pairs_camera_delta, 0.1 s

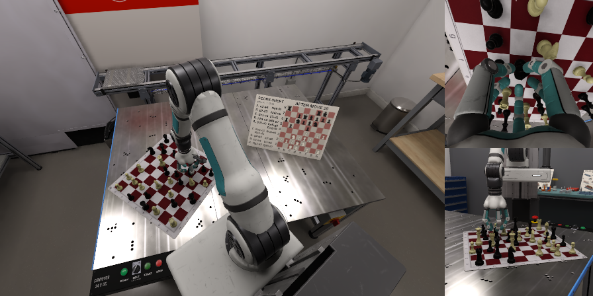R -172 98 995, 0 62 79, -99 12 -10, 34, tips 0 -25 146, 25 -8 147, 15 20 147, -14 20 147, -24 -8 147. Base. Camera 902, 0 -62 -79

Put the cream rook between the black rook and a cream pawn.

position x=-10 y=-31 z=-21 rotation rx=+0.0 ry=+1.0 rz=+1.1 grip=-5 thumb thumb_x=+0 thumb_y=+2 thumb_z=-1 index index_x=-5 index_y=+2 index_z=-2 middle middle_x=-3 middle_y=-4 middle_z=-2 ring ring_x=+2 ring_y=-4 ring_z=-2 little little_x=+5 little_y=+2 little_z=-2 | base forward=+0 left=+0 turn_left=+0.0
